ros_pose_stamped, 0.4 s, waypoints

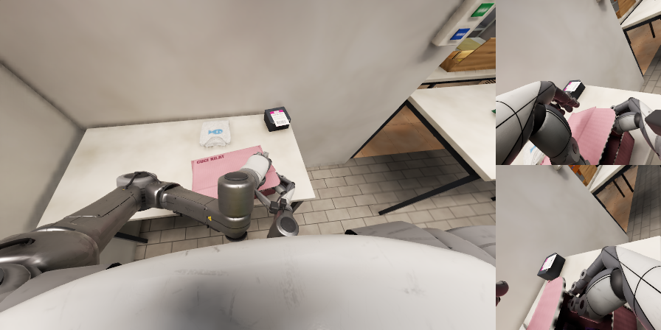R 422 -154 115, 89 39 -21, 34 -91 -25, 0, tips 17 38 134, 25 52 135, 4 55 134, -11 54 130. L 369 -88 215, 16 -9 -98, -85 49 -19, 104, tips 9 11 133, 25 -111 135, 7 -112 136, -11 -113 132. Base. Camera 120 -9 723, 51 -7 -86, -13 -99 0
right_pose: {position: {x: 0.4217, y: -0.1538, z: 0.1151}, orientation: {x: -0.775, y: -0.061, z: -0.594, w: 0.208}}
right_gripper: {position: 0.0000}
right_thumb: {thumb_x: 0.0165, thumb_y: 0.0384, thumb_z: 0.1343}
right_index: {index_x: 0.0246, index_y: 0.0523, index_z: 0.1351}
right_middle: {middle_x: 0.0037, middle_y: 0.0551, middle_z: 0.1336}
right_ring: {ring_x: -0.0110, ring_y: 0.0539, ring_z: 0.1300}
left_pose: {position: {x: 0.3686, y: -0.0878, z: 0.2145}, orientation: {x: -0.497, y: 0.863, z: -0.080, w: 0.047}}
left_gripper: {position: 0.1037}
left_thumb: {thumb_x: 0.0086, thumb_y: 0.0113, thumb_z: 0.1326}
left_index: {index_x: 0.0253, index_y: -0.1114, index_z: 0.1352}
left_middle: {middle_x: 0.0069, middle_y: -0.1122, middle_z: 0.1355}
left_ring: {ring_x: -0.0114, ring_y: -0.1130, ring_z: 0.1316}
base: {forward: 0.0000, left: 0.0000, turn_left: 0.000}

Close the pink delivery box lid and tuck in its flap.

right_pose: {position: {x: 0.4215, y: -0.1538, z: 0.1146}, orientation: {x: -0.773, y: -0.060, z: -0.595, w: 0.212}}
right_gripper: {position: 0.0001}
right_thumb: {thumb_x: 0.0115, thumb_y: 0.0619, thumb_z: 0.1253}
right_index: {index_x: 0.0234, index_y: 0.0466, index_z: 0.1328}
right_middle: {middle_x: 0.0052, middle_y: 0.0440, middle_z: 0.1275}
right_ring: {ring_x: -0.0110, ring_y: 0.0546, ring_z: 0.1302}
left_pose: {position: {x: 0.3686, y: -0.0878, z: 0.2085}, orientation: {x: -0.496, y: 0.863, z: -0.082, w: 0.046}}
left_thumb: {thumb_x: 0.0086, thumb_y: 0.0102, thumb_z: 0.1336}
left_index: {index_x: 0.0254, index_y: -0.1128, index_z: 0.1354}
left_middle: {middle_x: 0.0069, middle_y: -0.1123, middle_z: 0.1355}
left_ring: {ring_x: -0.0113, ring_y: -0.1126, ring_z: 0.1315}
base: {forward: -0.0005, left: -0.0006, turn_left: 0.000}
